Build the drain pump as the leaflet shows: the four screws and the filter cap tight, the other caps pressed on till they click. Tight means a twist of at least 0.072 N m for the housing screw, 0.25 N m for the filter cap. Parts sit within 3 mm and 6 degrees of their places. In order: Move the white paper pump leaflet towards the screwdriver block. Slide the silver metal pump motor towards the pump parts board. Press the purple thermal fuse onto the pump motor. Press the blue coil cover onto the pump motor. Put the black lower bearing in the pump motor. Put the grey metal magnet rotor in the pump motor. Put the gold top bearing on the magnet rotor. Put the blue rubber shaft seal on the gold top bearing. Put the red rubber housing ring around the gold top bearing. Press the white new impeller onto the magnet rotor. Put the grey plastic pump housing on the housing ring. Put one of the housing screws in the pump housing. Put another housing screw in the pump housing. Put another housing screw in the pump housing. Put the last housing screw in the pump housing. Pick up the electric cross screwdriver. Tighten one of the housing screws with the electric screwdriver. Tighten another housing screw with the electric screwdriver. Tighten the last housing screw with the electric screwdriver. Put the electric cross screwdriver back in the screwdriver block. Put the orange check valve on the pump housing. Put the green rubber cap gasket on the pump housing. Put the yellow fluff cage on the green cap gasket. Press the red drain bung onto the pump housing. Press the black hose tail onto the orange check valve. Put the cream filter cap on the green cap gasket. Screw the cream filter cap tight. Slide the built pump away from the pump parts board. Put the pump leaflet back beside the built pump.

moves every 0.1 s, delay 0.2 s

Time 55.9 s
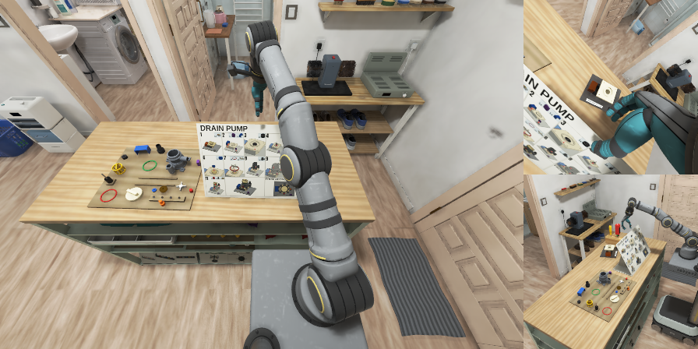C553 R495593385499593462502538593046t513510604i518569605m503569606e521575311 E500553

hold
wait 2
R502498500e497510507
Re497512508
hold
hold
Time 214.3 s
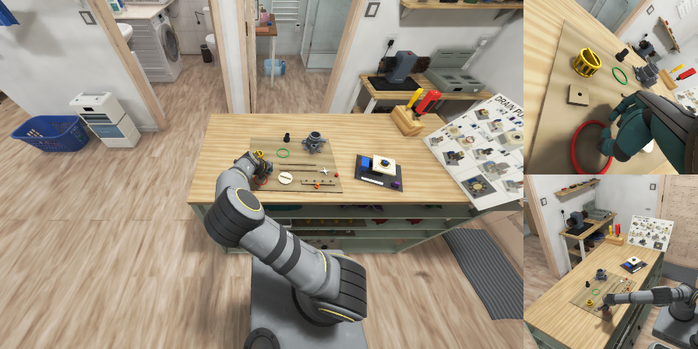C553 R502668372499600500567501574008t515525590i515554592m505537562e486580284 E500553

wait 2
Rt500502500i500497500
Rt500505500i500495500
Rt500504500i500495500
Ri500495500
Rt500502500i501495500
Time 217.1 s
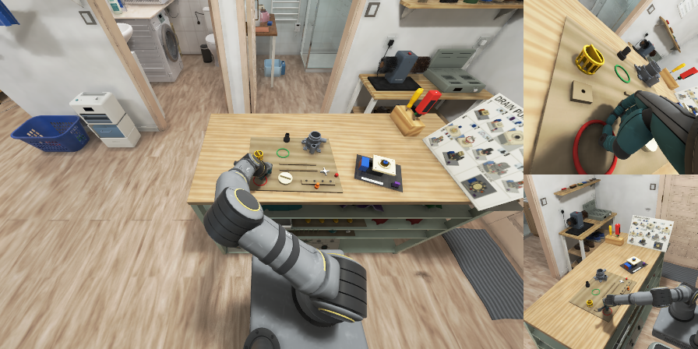C553 R502670372499600500567501574000t515531590i516544592m505538553e486581284 E500553

R502494500
R501491500
R501489500
R501487501
R502485500
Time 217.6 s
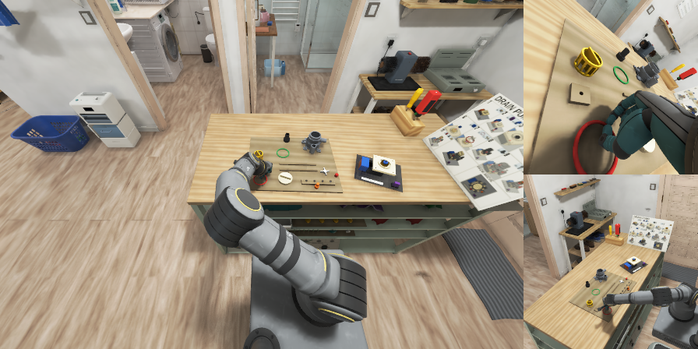C553 R502668372499600500567501574000t515531590i516544592m505538553e486580284 E500553

R502483500
R501483500
R501488500
hold
hold
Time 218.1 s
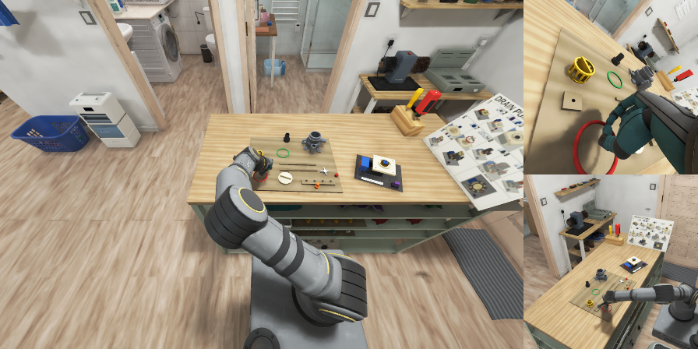C553 R502661372499600500567501574000t515531590i516544592m505538553e488576282 E500553

hold
R508493501
R518486502
R536481504
R550482505
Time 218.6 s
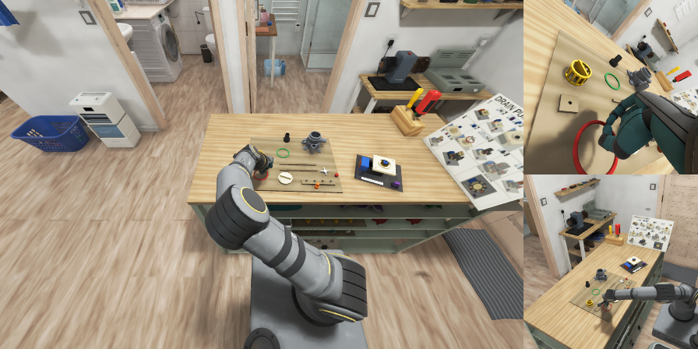C553 R504659372499600500567501574000t515531590i516544592m505538553e489575282 E500553

R559486506
R563490506501500501500
R564493506
R565494506
R565495506
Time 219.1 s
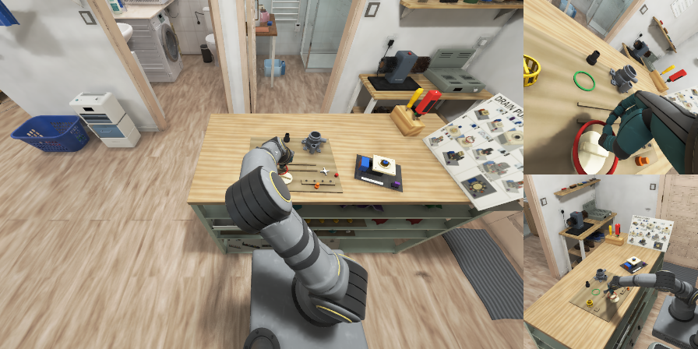C553 R526652374498600500567501574000t515531590i516544592m505538553e498567285 E500553

R565494507
R566493506501499500500
R567493506
R567494505
R566495506
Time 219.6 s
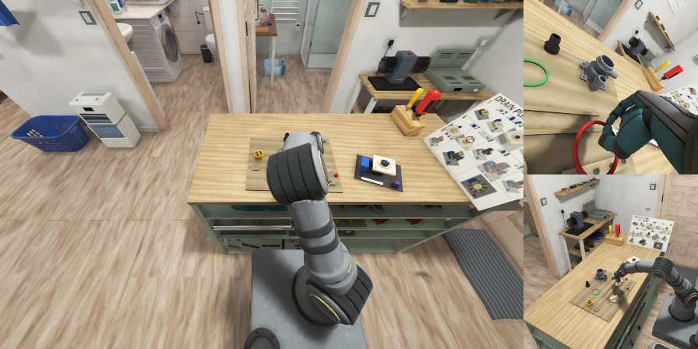C553 R552650377498600500567501575000t515531590i516544592m505538553e513561293 E500553

R566494506
R566494506
R565493505501500501500
R564492505
R565492505
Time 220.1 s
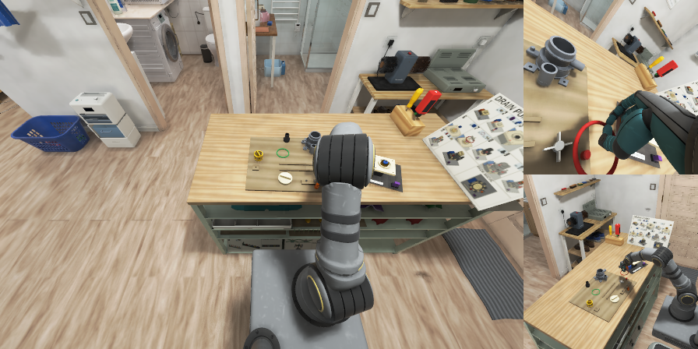C553 R584647380498600501566501575000t515531590i516544592m505538553e533560300 E500553

R566494504
R566495504502500500500
R565495504
R560497504
R554501504
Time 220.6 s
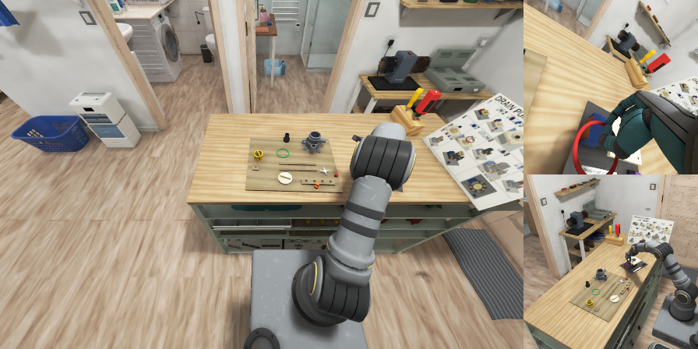C553 R613645382497600502566501575000t515531590i516544592m505538553e552565303 E500553

R547506504
R540511504501500500500
R528517502
R517520501
R508515500
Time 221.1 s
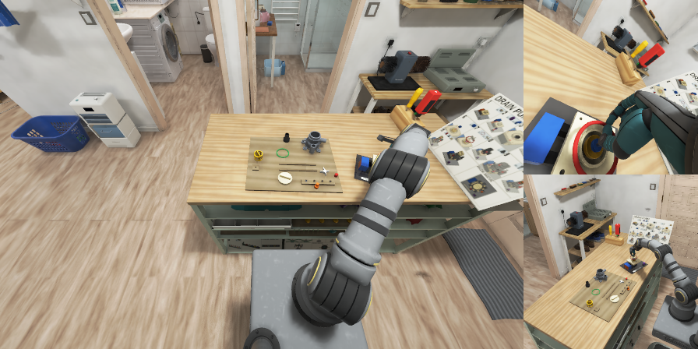C553 R635647384496600503566500575000t515531590i516544592m505538553e568577306 E500553

hold
hold
hold
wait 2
R499500500
hold
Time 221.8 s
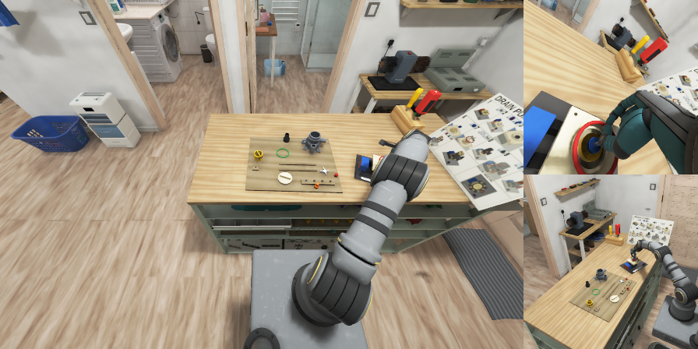C553 R638651384497600503566500575000t515531590i516544592m505538553e572582307 E500553

hold
hold
R499500501503500498500
R499499501506500496500
R499499500508500494500
R499500500509500493500
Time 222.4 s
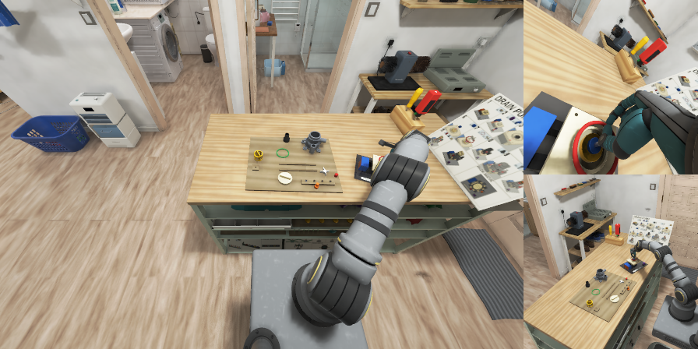C553 R638651384498600505566498575000t515531590i516544592m505538553e571581307 E500553

R499501500509500493500
R499502501508500494500
R499504501506500496500
R499507501
R499509501
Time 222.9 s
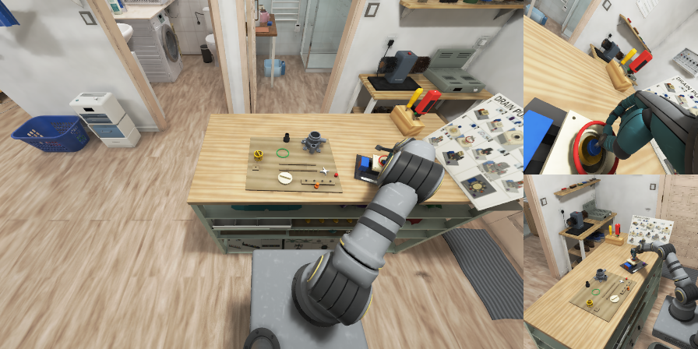C553 R638650385507598518565482574000t515531590i516544592m505538553e572576304 E500553

R500510501
R500511502
R501511503
hold
R500509504
